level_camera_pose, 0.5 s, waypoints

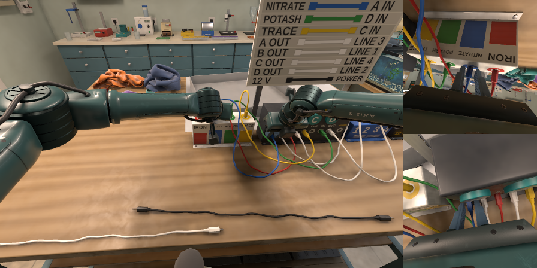R 251 391 489, -3 88 48, 100 0 6, 22. L 47 333 524, 16 62 77, -98 0 20, 22. Base. Camera 1301, 0 62 78, 100 0 0
R563598372497588548600500506022 L512583381516562577402500520022 B500500500

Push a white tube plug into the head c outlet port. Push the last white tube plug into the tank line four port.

R563591368497588548600500506022 L511578375516562577402500520022
